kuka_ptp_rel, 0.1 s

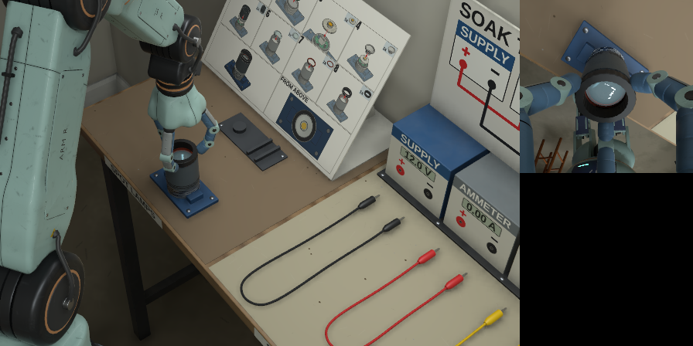R joints 13 20 114 3 37 113, 413 -95 101, 0 0 -100, -62 -79 0, 54, tips 0 -35 146, 30 16 146, -31 17 146. Torso joints 269. Base. Camera -595 -373 1169, 67 9 -73, 14 -99 0

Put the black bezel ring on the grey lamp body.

PTP_REL {A1 -0.02, A2 0.05, A3 -0.07, A4 -0.02, A5 0.01, A6 12.06}
GRIP(38.9)
